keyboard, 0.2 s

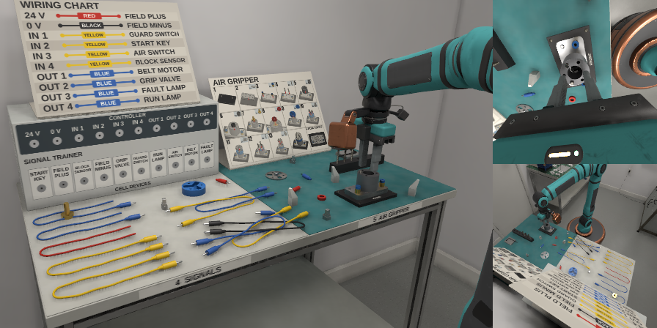R 337 391 1060, 1 100 1, 50 0 -87, 31. Base. Camera 485, 1 35 94, 100 -2 0

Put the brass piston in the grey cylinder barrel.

> a41 r9 s8
